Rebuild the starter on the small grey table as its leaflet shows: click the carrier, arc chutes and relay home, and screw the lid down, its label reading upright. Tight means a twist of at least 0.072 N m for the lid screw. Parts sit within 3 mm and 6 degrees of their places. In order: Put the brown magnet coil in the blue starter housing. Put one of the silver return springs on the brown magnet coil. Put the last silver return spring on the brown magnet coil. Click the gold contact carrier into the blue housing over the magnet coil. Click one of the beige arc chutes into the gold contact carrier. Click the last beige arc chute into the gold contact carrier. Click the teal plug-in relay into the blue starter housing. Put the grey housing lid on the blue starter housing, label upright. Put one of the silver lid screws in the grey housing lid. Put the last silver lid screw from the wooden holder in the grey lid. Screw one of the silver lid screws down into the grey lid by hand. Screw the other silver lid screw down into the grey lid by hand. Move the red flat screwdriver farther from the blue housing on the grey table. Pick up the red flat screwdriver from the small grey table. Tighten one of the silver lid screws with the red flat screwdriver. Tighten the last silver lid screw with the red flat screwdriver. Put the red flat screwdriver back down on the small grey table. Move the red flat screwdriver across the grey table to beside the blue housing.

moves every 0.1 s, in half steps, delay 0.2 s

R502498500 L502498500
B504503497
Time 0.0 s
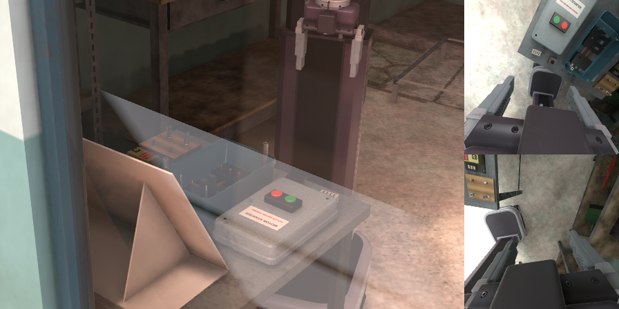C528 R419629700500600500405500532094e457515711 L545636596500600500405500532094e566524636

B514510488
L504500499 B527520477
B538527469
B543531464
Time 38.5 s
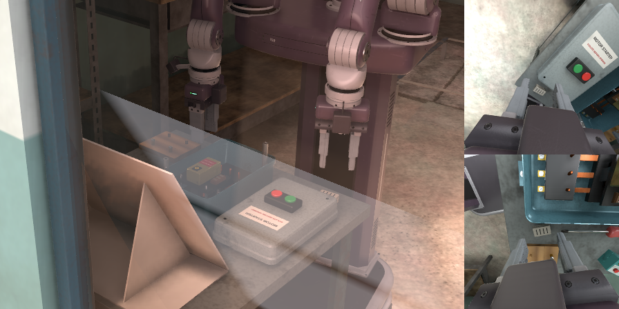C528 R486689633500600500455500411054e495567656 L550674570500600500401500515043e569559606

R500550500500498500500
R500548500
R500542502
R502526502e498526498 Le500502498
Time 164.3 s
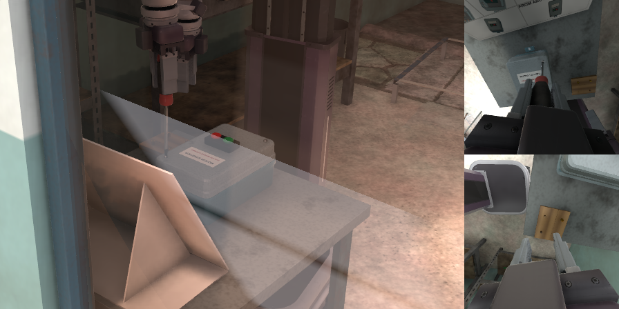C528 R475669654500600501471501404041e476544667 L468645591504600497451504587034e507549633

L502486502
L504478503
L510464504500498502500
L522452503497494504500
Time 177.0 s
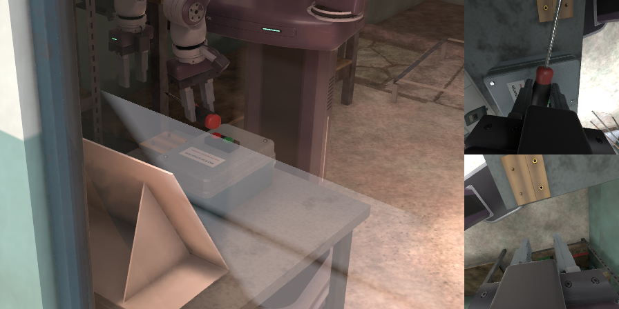C528 R444672666499600500431500427041e457551690 L482667610514599507587485546033e514565641

L429544491500576502500
L433550487499576504500
L440556484499576504500
L453564478500572502500
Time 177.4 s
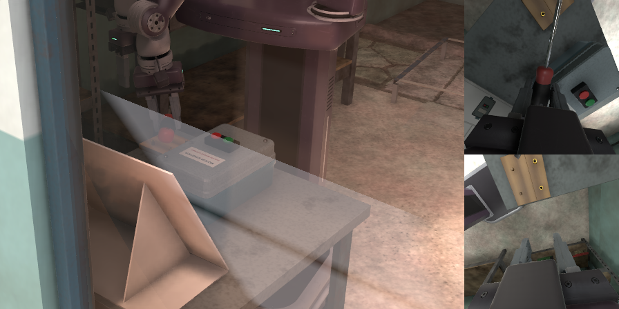C528 R444672666499600500431500427041e457551690 L466675609516599500599484494033e503577642

L465572476500566502500
L480574483499542504500
L493570493
L500548500
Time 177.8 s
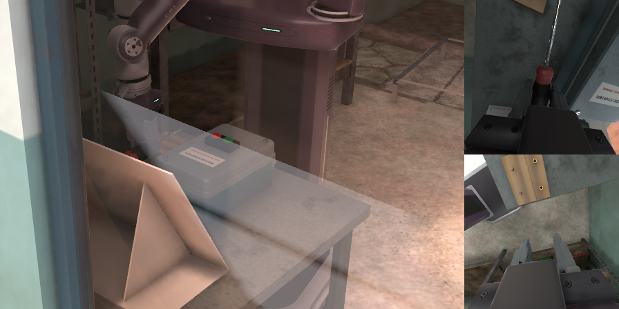C528 R444672666499600500431500427041e457550690 L456688605513599493583485446033e497593641

L500526502
L502518500
L502520498
L504522501
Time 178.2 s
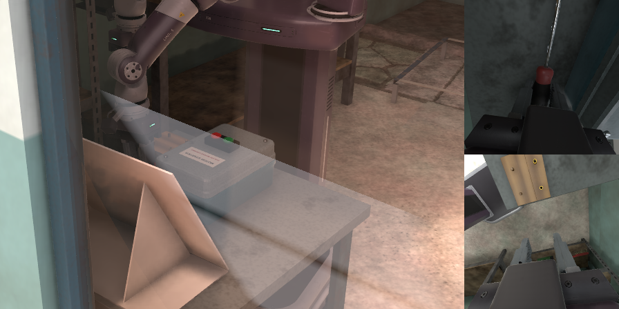C528 R444672666499600500431500427041e457550690 L454699604511599492579486440033e496602640

L502516500
L502510500
L500506500
hold
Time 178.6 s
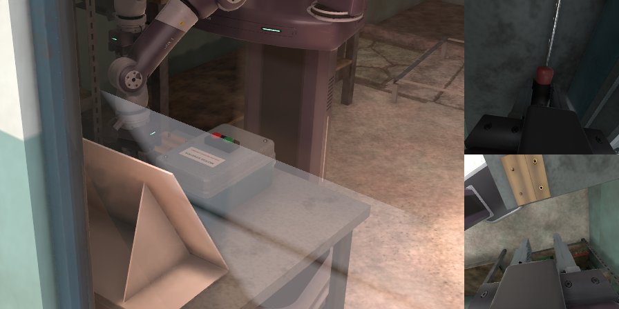C528 R444672666499600500431500427041e457551690 L454704604511599492579486440033e495607640

hold
hold
L504498501
L504500501500500500514
L504500501500500500511
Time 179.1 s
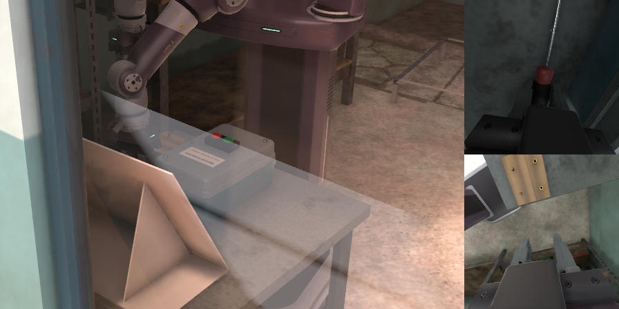C528 R444672666499600500431500427041e457551690 L454705604511599492579486440033e495608640

hold
hold
hold
hold
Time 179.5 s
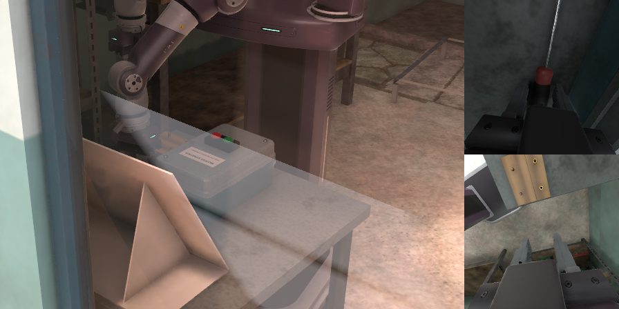C528 R444672666499600500431500427041e457551690 L454705604511599492579486440044e496608640

L502474500
L502450500
L502432502
L505426507
L510416514502496502500
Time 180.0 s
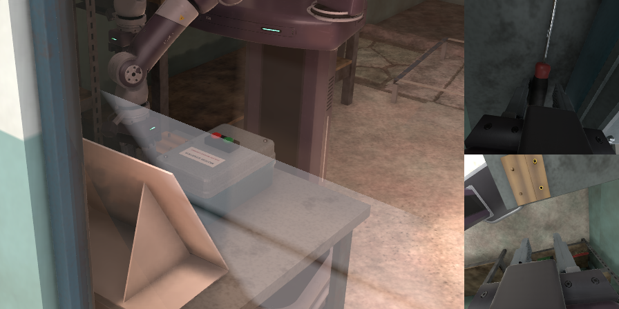C528 R444672666499600500431500427041e457551690 L454699603511599492579486440044e496603640

L515408521505490507500
R502498502500502500500 L522400530507488509500
L525396534509486509500
R502498500500500500500 L523402534509486507500
